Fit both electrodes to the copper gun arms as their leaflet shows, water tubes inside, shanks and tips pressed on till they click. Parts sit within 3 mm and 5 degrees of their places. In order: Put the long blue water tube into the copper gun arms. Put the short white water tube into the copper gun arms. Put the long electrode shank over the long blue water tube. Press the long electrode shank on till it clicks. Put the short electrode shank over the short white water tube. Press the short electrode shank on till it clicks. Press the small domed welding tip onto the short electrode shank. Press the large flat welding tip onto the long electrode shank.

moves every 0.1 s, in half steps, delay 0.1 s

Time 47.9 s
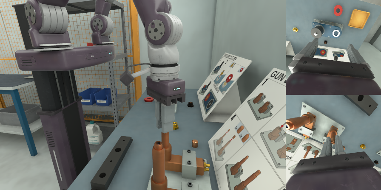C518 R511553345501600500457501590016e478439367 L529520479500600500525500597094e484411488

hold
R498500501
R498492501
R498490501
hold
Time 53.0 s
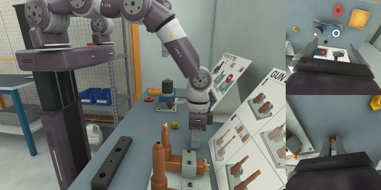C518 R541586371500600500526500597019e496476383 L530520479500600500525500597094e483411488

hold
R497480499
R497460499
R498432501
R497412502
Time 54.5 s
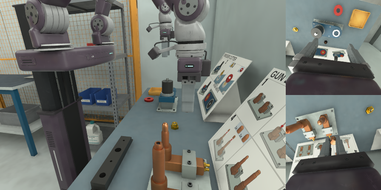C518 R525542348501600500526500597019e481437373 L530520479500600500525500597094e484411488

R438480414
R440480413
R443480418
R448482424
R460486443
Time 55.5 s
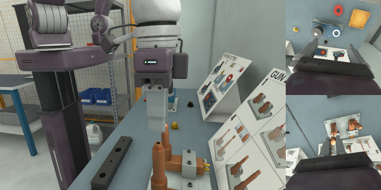C518 R505536318500600500526500597019e467434357 L530520479500600500525500597094e484411488

hold
R498514504
R498530504
R497534502
R497530502
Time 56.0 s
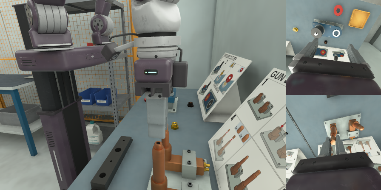C518 R505540318500600500526500597019e468436356 L530520479500600500525500597094e484411488

R498522501
R498514504
R498506504
hold
hold
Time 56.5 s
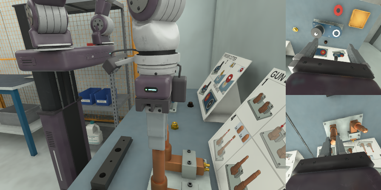C518 R505545318500600500526500597019e469439355 L530520479500600500525500597094e484411488

hold
R498502501
R498508501
R498510501
R498512501
R498514501
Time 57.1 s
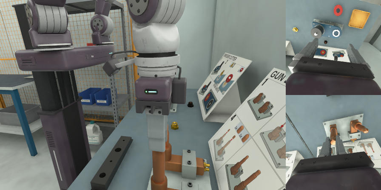C518 R505546318500600499526500597019e470440354 L529520479500600500525500597094e484411488

R498512501
hold
hold
R498502501
R498492501
hold
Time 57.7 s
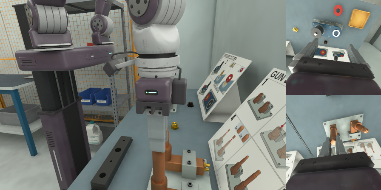C518 R505546318500600500526500597019e470440354 L530521479500600500525500597094e484411488

R498490501
hold
hold
R498490501499500498525
hold
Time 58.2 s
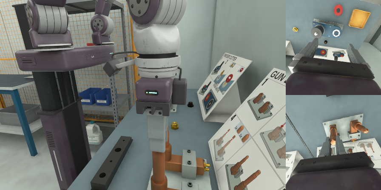C518 R505546318500600500526500597024e470440354 L530520479500600500525500597094e483411488

hold
R498500504
R498498504
R496482505
R489464509
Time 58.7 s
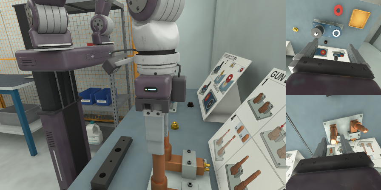C518 R505544318500600500526500597044e469439355 L530520479500600500525500597094e484411488

R471454529
R451450549
R440452561e467428534 Le502504499
R440458561
R453470548
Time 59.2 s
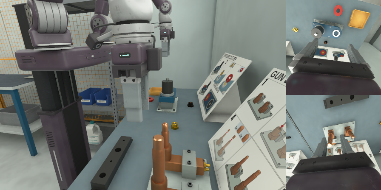C518 R495533329501600499526501597044e463425361 L529520479500600500525500597094e483411488

R467482534
R483490518
hold
hold
hold
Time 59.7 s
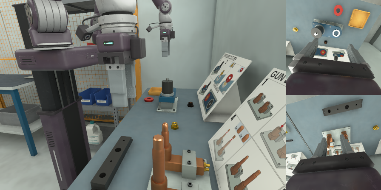C518 R489529334500600499526501597044e458418366 L530520479500600500525500597094e484411488

hold
hold
hold
hold
hold
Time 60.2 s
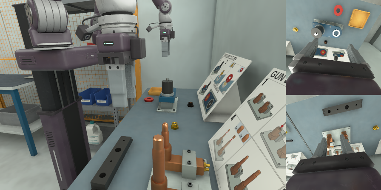C518 R489529334500600500526500597044e458418366 L530520479500600500525500597094e483411488

hold
hold
hold
hold
hold
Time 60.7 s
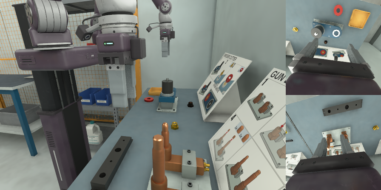C518 R489529334500600500526500597044e458418366 L530520479500600500525500597094e483411488

done
